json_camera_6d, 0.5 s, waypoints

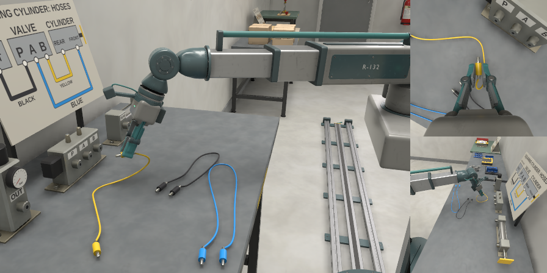R -189 32 922, -41 89 21, -35 -36 86, 13. Camera 490, 0 -92 -39
{"arm": {"position": [-0.189, 0.032, 0.922], "rotation": [-0.842, -0.277, -0.462, -0.353, -0.364, 0.862], "gripper": 0.013}}

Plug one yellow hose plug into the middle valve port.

{"arm": {"position": [-0.211, 0.014, 0.995], "rotation": [-0.892, -0.447, -0.070, 0.125, -0.391, 0.912], "gripper": 0.006}}
